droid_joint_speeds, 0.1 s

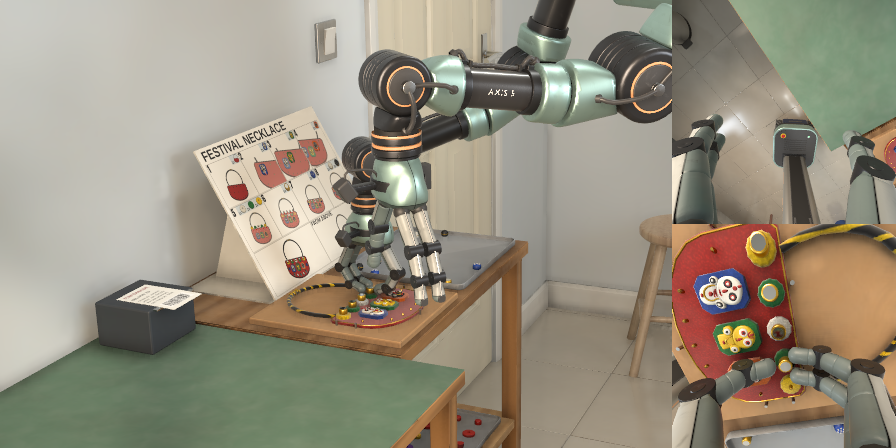R joints 5 15 70 15 -75 55, 425 -354 25, 1 0 -100, 50 -86 0, 12, tips 0 -17 130, 12 12 131, -12 13 131. L joints 41 -12 58 -9 -100 96, 614 135 243, 0 0 -100, 0 -100 0, 126, tips 0 75 145, 12 -74 147, -12 -74 147. Torso joints 945. Base. Camera 1195 1283 699, -38 -88 -29, -91 41 -4

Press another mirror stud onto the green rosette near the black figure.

[-0.02, 0.00, 0.08, 0.00, -0.05, 0.02, 0.90, 0.000, 0.000, 0.000, 0.000, 0.000, 0.000, 0.000, 0.010, 0.000, 0.00, 0.00, 0.00, 0.00, 0.00, 0.00, 0.00, 0.000, 0.000, 0.000, 0.000, 0.000, 0.000, 0.000, 0.000, 0.000, 0.000, 0.000, 0.000, 0.00]
